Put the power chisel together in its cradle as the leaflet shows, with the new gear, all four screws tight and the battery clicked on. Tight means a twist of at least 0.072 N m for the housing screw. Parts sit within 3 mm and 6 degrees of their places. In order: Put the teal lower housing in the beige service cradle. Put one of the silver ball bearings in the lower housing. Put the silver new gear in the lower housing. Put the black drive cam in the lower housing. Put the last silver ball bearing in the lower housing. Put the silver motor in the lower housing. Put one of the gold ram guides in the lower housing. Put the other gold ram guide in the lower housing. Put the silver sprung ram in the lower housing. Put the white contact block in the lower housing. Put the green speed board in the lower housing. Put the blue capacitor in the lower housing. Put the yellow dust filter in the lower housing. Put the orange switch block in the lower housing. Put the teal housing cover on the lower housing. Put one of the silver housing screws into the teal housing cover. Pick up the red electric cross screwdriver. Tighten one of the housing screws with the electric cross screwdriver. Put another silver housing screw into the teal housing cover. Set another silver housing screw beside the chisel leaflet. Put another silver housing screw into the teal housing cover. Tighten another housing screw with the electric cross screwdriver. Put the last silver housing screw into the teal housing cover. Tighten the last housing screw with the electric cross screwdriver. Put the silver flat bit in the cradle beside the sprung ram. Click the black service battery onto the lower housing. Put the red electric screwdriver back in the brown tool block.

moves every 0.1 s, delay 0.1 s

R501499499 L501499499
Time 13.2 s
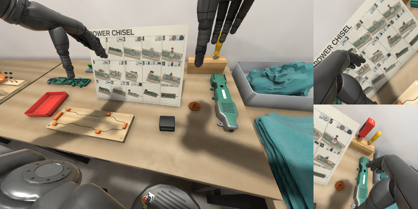C549 R523527309500600501544499590096t515488623i521606624m504606625r487607622l472604602e580501252 L446534320501600500456500410096t515512623i521394624m504394625r487393622l472396602e375525270 E528538

E510500
E535500
E568500
R500499498 E598500
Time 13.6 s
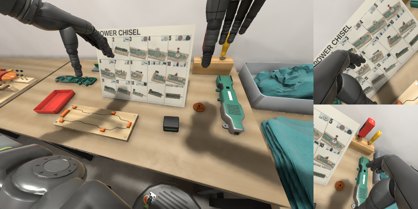C548 R532527306500600500554499584096t515488623i521606624m504606625r487607622l472604602e582501242 L457534326501600500446500416096t515512623i521394624m504394625r487393622l472396602e380526284 E534538

E614500
E612500
E590500
E556500
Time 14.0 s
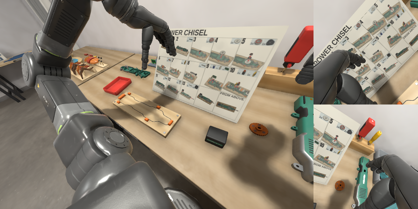C544 R566529281501600500588499548096t515488623i521606624m504606625r487607622l472604602e580503202 L510536335500600499412500452096t515512623i521394624m504394625r487393622l472396602e422527334 E563538

hold
hold
hold
hold
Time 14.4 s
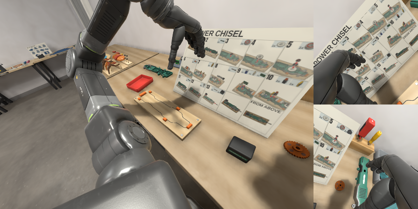C543 R569529277501600500590499543096t515488623i521606624m504606625r487607622l472604602e578503197 L516536334500600499410500457096t515512623i521394624m504394625r487393622l472396602e429528339 E566538

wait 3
B499503501
B498509502
B498516504
B497522506
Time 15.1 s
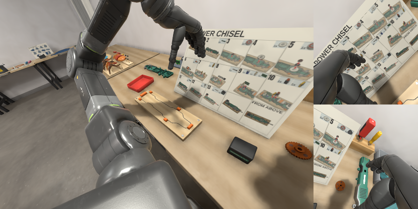C543 R569529278500600500590500543096t515488623i521606624m504606625r487607622l472604602e577503199 L516536334500600500410500457096t515512623i521394624m504394625r487393622l472396602e427528341 E566538

B495527508
B494533509
L498498498 B493538510
B493543511
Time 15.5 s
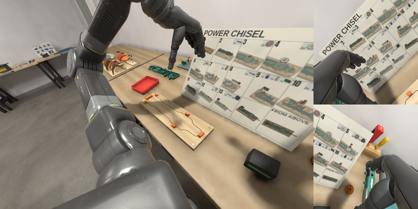C543 R569529278501600500590499543096t515488623i521606624m504606625r487607622l472604602e576503200 L516536334500600499410500457096t515512623i521394624m504394625r487393622l472396602e427528341 E566538

B492547513
B491551514
B490555515
B490558515
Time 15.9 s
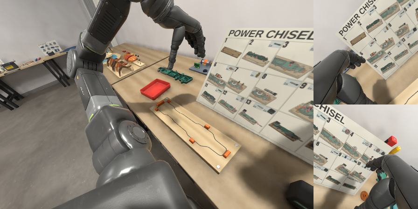C543 R569529278500600500590500543096t515488623i521606624m504606625r487607622l472604602e575503201 L516536334500600499410500457096t515512623i521394624m504394625r487393622l472396602e426528342 E566538

B489560516
B488563517
B488565518
B489564517
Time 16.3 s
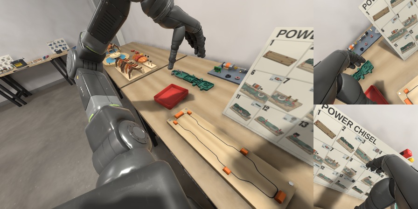C543 R569529277501600500590500543096t515488623i521606624m504606625r487607622l472604602e578503197 L516536334500600499410500457096t515512623i521394624m504394625r487393622l472396602e428528339 E566538

B489564517
B488564517
B488563517
B489562517
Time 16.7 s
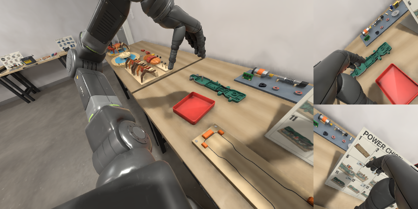C543 R569529277500600500590500543096t515488623i521606624m504606625r487607622l472604602e576503200 L516536334500600499410500457096t515512623i521394624m504394625r487393622l472396602e425528341 E566538

B490559516
B490557515
B490552514
B491549514
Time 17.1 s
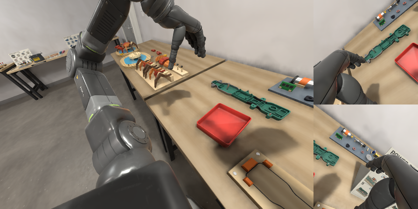C543 R569529277501600500590500543096t515488623i521606624m504606625r487607622l472604602e578503196 L516536333500600499410500457096t515512623i521394624m504394625r487393622l472396602e429527338 E566538

B492546513
B493540511
B494535509
B495530508
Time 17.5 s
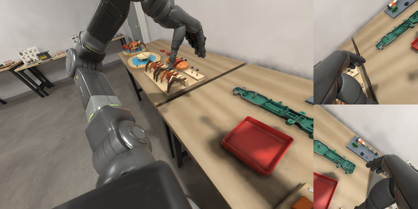C543 R569529277501600500590499543096t515488623i521606624m504606625r487607622l472604602e578503196 L516536333501600499410500457096t515512623i521394624m504394625r487393622l472396602e429527338 E566538

B496525507
B497519505
B498513503
B499506502
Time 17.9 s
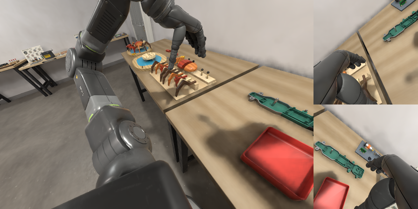C543 R569529277501600500590499543096t515488623i521606624m504606625r487607622l472604602e578503196 L516536333501600499410500457096t515512623i521394624m504394625r487393622l472396602e429527338 E566538

hold
hold
hold
hold
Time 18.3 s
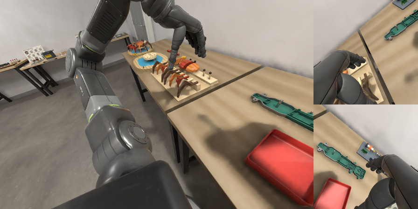C543 R569529277500600500590499543096t515488623i521606624m504606625r487607622l472604602e578503197 L516536333500600500410500457096t515512623i521394624m504394625r487393622l472396602e428527339 E566538

hold
E491499
E469497
E438493
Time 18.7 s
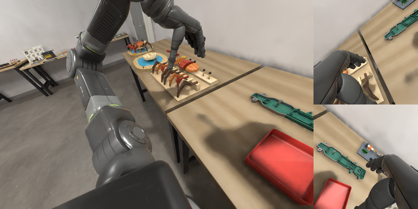C543 R568529278501600500590499544096t515488623i521606624m504606625r487607622l472604602e578503198 L514536334500600499410500456096t515512623i521394624m504394625r487393622l472396602e427528337 E565538

E405490
E377487
E359486
E352485
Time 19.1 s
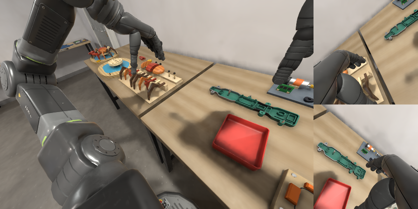C545 R542528301500600500565499576096t515488623i521606624m504606625r487607622l472604602e583502231 L471536330501600500435500424096t515512623i521394624m504394625r487393622l472396602e389527299 E542536

R501499498 E359486
E378487
E406490
E442494
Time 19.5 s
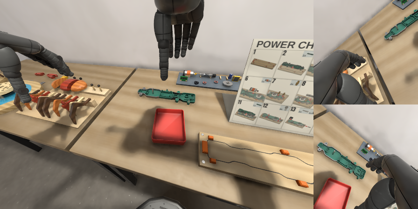C545 R495528311500600501513499599096t515488623i521606624m504606625r487607622l472604602e567502275 L419536297501600500487500401096t515512623i521394624m504394625r487393622l472396602e367527226 E508532

hold
hold
hold
hold
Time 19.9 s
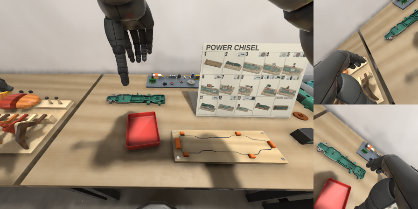C544 R483529309500600501499499600096t515488623i521606624m504606625r487607622l472604602e560503284 L409536284501600500502500400096t515512623i521394624m504394625r487393622l472396602e368527207 E500532

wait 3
B500500494
B499501482
B498501468
B497502455
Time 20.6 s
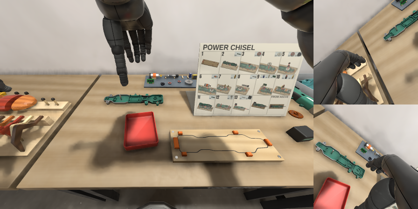C544 R483529309500600501499499600096t515488623i521606624m504606625r487607622l472604602e561503283 L409536284501600500502500400096t515512623i521394624m504394625r487393622l472396602e369527208 E500532

B496502444
B496503435
B496503428
B496503424
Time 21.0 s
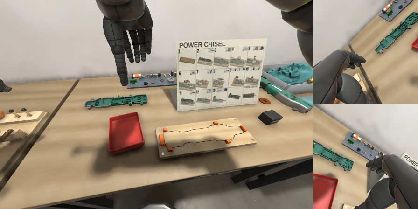C544 R483529309500600501499499600096t515488623i521606624m504606625r487607622l472604602e562503282 L409536284501600500502500400096t515512623i521394624m504394625r487393622l472396602e368527210 E500532

B495503424
B495503426
B496503430
B497503438
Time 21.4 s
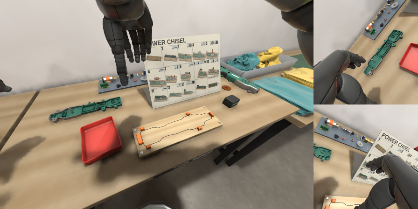C544 R483529309500600500499500600096t515488623i521606624m504606625r487607622l472604602e562503282 L409536284501600500502500400096t515512623i521394624m504394625r487393622l472396602e368527209 E500532

B497502446
B497501459
B498501472
B499501487
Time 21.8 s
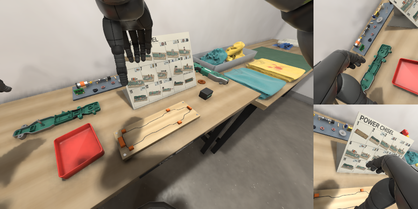C544 R483529309500600500499500600096t515488623i521606624m504606625r487607622l472604602e560503283 L409536284501600500502500400096t515512623i521394624m504394625r487393622l472396602e368527207 E500532

hold
hold
hold
hold
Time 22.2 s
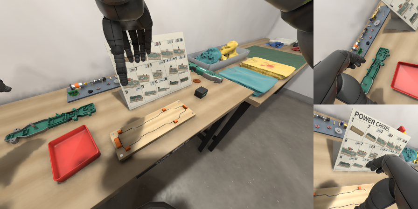C544 R483529309500600501499499600096t515488623i521606624m504606625r487607622l472604602e560503284 L409536284501600500502500400096t515512623i521394624m504394625r487393622l472396602e369528207 E500532

hold
R501499499
Li501500500r500513502l500503502
Li502500500m501500500r501546492l502524507
Li502500500m502500500r502561468l506556494
Lr502549450l507560465
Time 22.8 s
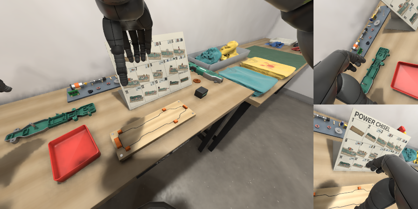C544 R483529309500600501499499600096t515488623i521606624m504606625r487607622l472604602e560503284 L409536284501600500502500400096t515512623i523395624m505394625r488440612l474425609e369527207 E500532

Lr502521458l504537454
Ll501508467
Ll500499486
Lt500499500i500503501m500501500r500499495l501499495
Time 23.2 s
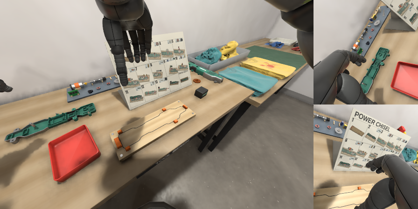C544 R483529309500600501499499600096t515488623i521606624m504606625r487607622l472604602e560503284 L409536284501600500502500400096t515512623i523394624m506394625r490461571l478461563e369527207 E500532

R510499498500499500500e510496496 L499502503500498500500t500494501i500510501m500507500
R522499498500498500500e525490489 L495507509500495500500t500489501i500514501m500512500
R536499498500497500500e539489484 L492513515500492500500t500492501i501507500m500512500
R546498498500495500500 L488517519500489500500t500494500i501504500m500505500
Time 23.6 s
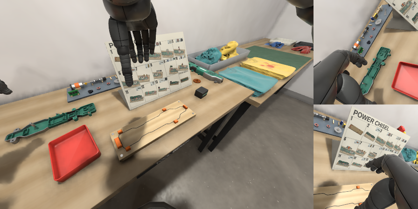C544 R489529309500600501497499600096t515488623i521606624m504606625r487607622l472604602e569500280 L408538287501600500506500400084t515504624i523407626m506403625r490460567l479461560e369528208 E500532

R551499497500494500500 L487519521500488501500t500498500i501500500
R552502496500495500500 L487519522500488501500t500488501i499506500m500504500r500500498l500500498
R553503496500495500500e550516488 L486519523501488501500t500497500i500501500m500502500r500500499l500500499
R552501496500495500500 L485518523501488500500t500489500i499504500m500506500r500500499l500500499
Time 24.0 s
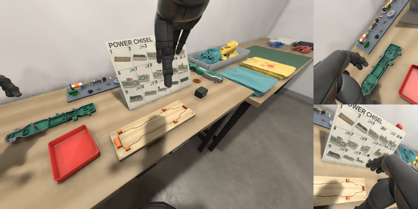C544 R509529308500600501489499599096t515488623i521606624m504606625r487607622l472604602e590505276 L402547296501600499523499403071t515496625i524410626m506408625r490460566l479461559e368526210 E500532

R552500495500495500500 L485518523501487500500t500503500i500498500m501500500r500500501l500500501
R551502494500495500500 L485520524500487500500t500504500
R549505491500496500500 L485520523501488501500m500498500
R548508486499497500500e539522474 L485521522501489501500
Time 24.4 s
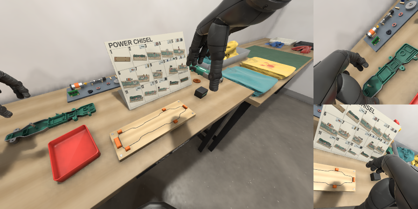C544 R530530306499600501482498598096t515488623i521606624m504606625r487607622l472604602e609514269 L395555306501600500540499408072t515496625i523409626m507409625r490460566l479461560e369522215 E500532

R548509481499497499500 L487525518501490500500
R546509479500498499500 L490528513501492500500
R546511479500498500500 L492532510500493500500
R546512480500498500500 L494533508500495501500
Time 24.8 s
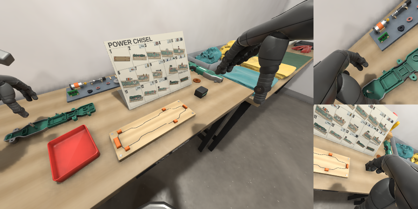C544 R552535298500600501478499598096t515488623i521606624m504606625r487607622l472604602e624525256 L389568314501600500553500415074t515498625i523409626m506409625r490460566l479461560e369522220 E500532

R547513481500498500500 L497528506501496501500
R546513481500498500500 L500519504
R546513479499498500500 L500510501500499500500
R546512479499498499500 L500503500
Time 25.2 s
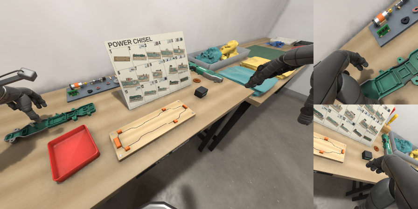C544 R568540292499600501475498597096t515488623i521606624m504606625r487607622l472604602e634539240 L388577316500600501556501417074t515498625i523409626m506409625r490460566l479461560e369523223 E500532

R538509483500498499500
R527506488 L501499499
R515503493499499500500
hold
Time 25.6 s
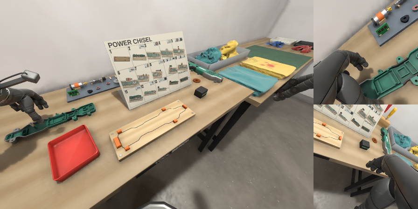C544 R582544286500600501473499596096t515488623i521606624m504606625r487607622l472604602e637547228 L388577316500600501556500417074t515498625i523409626m506409625r490460566l479461560e369523223 E500532

hold
hold
L500499500
hold
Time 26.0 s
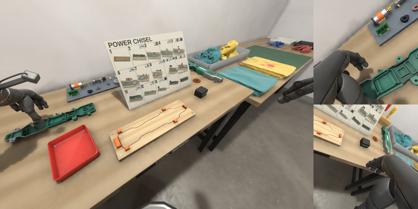C544 R583544285500600500473500596096t515488623i521606624m504606625r487607622l472604602e637547228 L388577316500600501556500417074t515498625i523409626m506409625r490460566l479461560e369523223 E500532

hold
L500498500
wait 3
L499504499
L499510499
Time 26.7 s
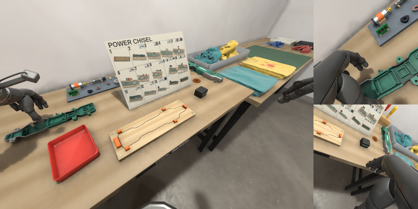C544 R583544285500600500473499596096t515488623i521606624m504606625r487607622l472604602e637547228 L388577316500600501556500417074t515498625i523409626m506409625r490460566l479461560e369523223 E500532

L500516498
L500519498
L499521499
L499521499500499500500
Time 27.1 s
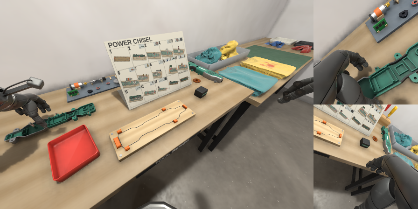C544 R583544285500600500473499596096t515488623i521606624m504606625r487607622l472604602e637547228 L388584315500600501556500417074t515498625i523409626m506409625r490460566l479461560e367527223 E500532

L499516499
L500511499
L500505499
hold
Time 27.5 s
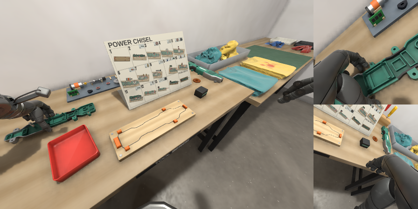C544 R583544285500600500473500596096t515488623i521606624m504606625r487607622l472604602e638547228 L387591315500600501557500418074t515498625i523409626m506409625r490460566l479461560e367530224 E500532

hold
R500499500 L500500500
hold
Lt500499500i500502500m500503500
Lt500497500i500504500m500505500
hold
Lt500497500i500504500m500505500
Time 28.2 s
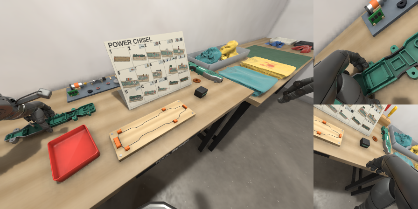C544 R583544285500600500473500596096t515488623i521606624m504606625r487607622l472604602e637547228 L387591315500600501557501418070t515496625i523412626m506411625r490460566l479461560e366530224 E500532

Lt500497500i500504500m500505500
Lt500497500i500504500m500505500
Lt500496500i500504500m500505500
Li500504500m500505500
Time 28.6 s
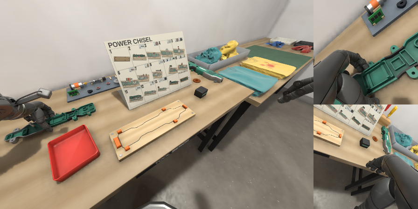C544 R583544285500600500473499596096t515488623i521606624m504606625r487607622l472604602e637547228 L387591315500600501557500418062t515494625i523416626m506416625r490460566l479461560e366530224 E500532

Lt500496500i500505500m500505500
Lt500496500i500505500m500499500
Lt500496500i500505500m500498500
Lt500496500i500502500
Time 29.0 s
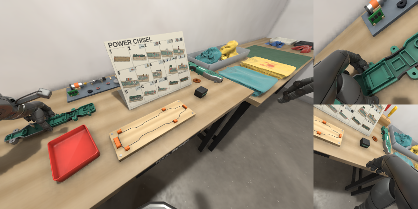C544 R583544285500600500473499596096t515488623i521606624m504606625r487607622l472604602e637547228 L387591315500600501557500418055t515491625i523422626m506419625r490460566l479461560e366530224 E500532

Lt500495500i500499500
Lt500497500i500502500m500502500
L499498500t501489499i500507499m500506499r500499498l500500498
L499497500t501480497i499512498m500510498r500500497
L500496500t501477496i499513497m500510498r500500497l501500497
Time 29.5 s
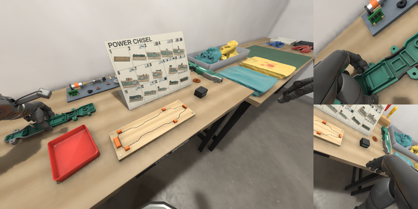C544 R583544285500600500473500596096t515488623i521606624m504606625r487607622l472604602e637547228 L387590315500600500557500418051t515487625i524422626m506421625r490460565l478461559e367530224 E500532

L501495500t501476496i499515497m500510498r500500497
R501499499 L501494500i499516497m500510498r500500497l501499498
L501493500t502476496r500500497l501499498
L501491500r500500497l500500498
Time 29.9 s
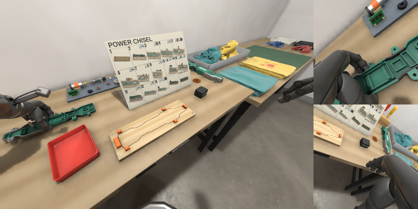C544 R583544285500600500473500596096t515488623i521606624m504606625r487607622l472604602e638547228 L387589315500600500557500418049t514487624i524423625m507422624r490460562l479460556e367529224 E500532

L501488500r500500497l500500498
L500486500
L500488499r500499498l500499498
L500492499
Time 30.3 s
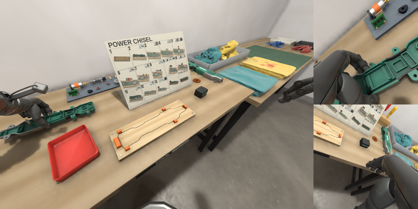C544 R583544285500600500473500596096t515488623i521606624m504606625r487607622l472604602e638547228 L387585315500600501557500418049t514487624i524424625m507423624r490460559l479460553e367527223 E500532

hold
Lt503476495r500499498l500499499
hold
L501495499
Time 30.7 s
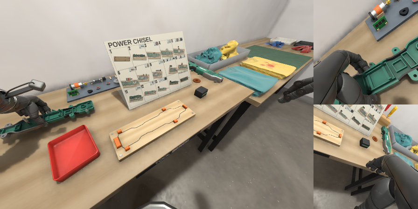C544 R583544285500600500473500596096t515488623i521606624m504606625r487607622l472604602e638547228 L387584315500600500557500418049t515487624i524424625m507423624r490459557l478459552e367527223 E500532

L501484498500501499500t503476496r499498499l500500499
L503473496500504499500
L505466494500508500500
L508468492500511500500
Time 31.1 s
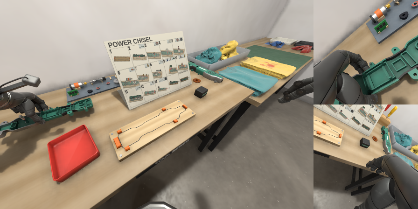C544 R583544285500600500473500596096t515488623i521606624m504606625r487607622l472604602e638547228 L389575314501600500552500415049t516487624i524424625m507423624r490457556l478458551e368525220 E500532

L511478492501514500500
L514491491500516500500
L515496491500518500500e495516492
L516496490500518500500
